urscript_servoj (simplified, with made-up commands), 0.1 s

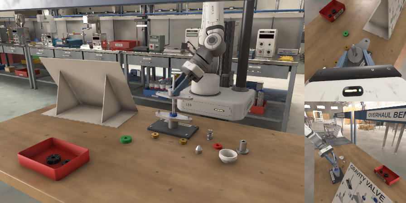R joints -24 6 139 -68 44 128, 456 16 165, 45 -51 -73, -75 -66 0, 47. Torso joints 505. Base. Camera 1275 421 420, -81 -50 -31, -52 85 -1
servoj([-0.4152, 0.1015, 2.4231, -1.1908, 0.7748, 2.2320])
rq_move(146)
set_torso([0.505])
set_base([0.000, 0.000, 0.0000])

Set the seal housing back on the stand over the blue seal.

servoj([-0.4179, 0.1132, 2.4310, -1.2100, 0.7706, 2.2604])
rq_move(165)
set_base([0.000, 0.000, -0.0003])
